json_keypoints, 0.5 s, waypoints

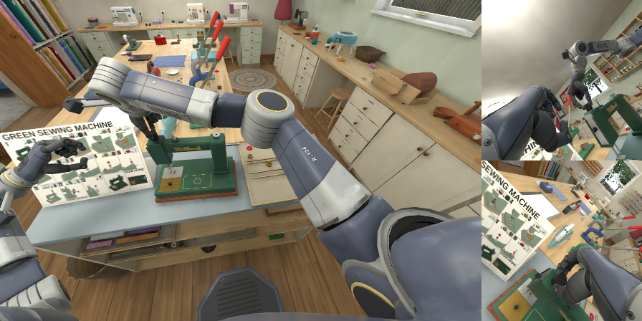R 574 200 272, 0 0 -100, 98 20 0, 18, tips 15 27 124, 24 57 125, 6 63 125, -10 42 56, -22 41 51. L 515 364 273, 46 -79 -41, -23 34 -91, 12, tips 17 -28 106, 17 -66 108, 6 -43 74, -10 -40 66, -21 -39 59. Base. Head -11 50. Camera 109 -12 623, 63 -13 -76, -20 -98 0
{"right": {"points": [574.2, 199.9, 392.4, 555.5, 196.1, 272.4, 592.6, 203.4, 272.4], "thumb": [14.8, 27.3, 123.8], "index": [23.7, 57.4, 125.1], "middle": [6.2, 62.8, 125.1], "ring": [-10.4, 42.2, 56.3], "little": [-21.6, 41.3, 50.9]}, "left": {"points": [459.4, 459.0, 321.8, 511.1, 369.8, 258.3, 518.3, 359.0, 287.3], "thumb": [17.4, -27.8, 106.1], "index": [17.5, -65.9, 107.8], "middle": [6.4, -43.4, 73.8], "ring": [-9.8, -40.4, 66.2], "little": [-21.4, -39.3, 59.2]}, "base": [0.0, 0.0, 0.000], "head": [-0.200, 0.869]}

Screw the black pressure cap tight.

{"right": {"points": [574.8, 198.3, 392.5, 563.9, 200.2, 272.5, 586.7, 196.3, 272.6], "thumb": [17.7, 53.7, 114.1], "index": [21.3, 45.7, 120.4], "middle": [5.2, 50.1, 119.5], "ring": [-10.6, 42.5, 56.2], "little": [-21.1, 40.8, 51.4]}, "left": {"points": [459.8, 459.0, 321.6, 511.5, 369.9, 258.0, 518.7, 359.0, 287.1], "thumb": [17.0, -27.7, 106.0], "index": [17.5, -65.8, 107.8], "middle": [6.3, -43.9, 73.1], "ring": [-9.8, -40.4, 66.3], "little": [-21.2, -39.3, 58.6]}, "base": [0.1, 0.1, 0.000]}
